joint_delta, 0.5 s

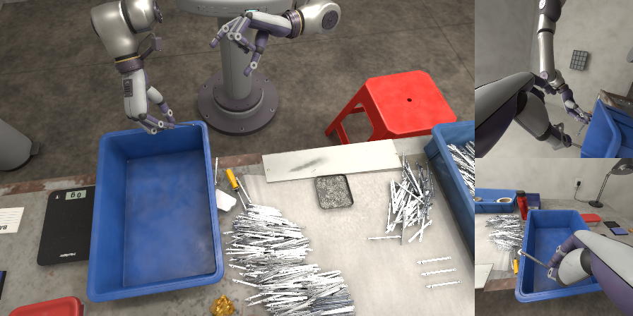R joints -10 58 53 -15 35 37, 756 -119 900, 0 47 -88, 96 -23 -12, 0, tips 17 44 136, 23 59 138, 6 59 138, -12 54 134. L joints 2 40 112 -76 -64 -19, 619 41 996, 69 -58 -44, 21 74 -64, 56, tips 17 2 137, 27 -105 138, 6 -36 98, -11 -30 88. Camera 1131 94 1488, -43 -4 -90, -6 100 -2

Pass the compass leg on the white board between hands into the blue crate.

R480540465334518462501t503523489i499484493m500492496r500501500 L500501498498500502515t500510499i501491499m500500500r500500500
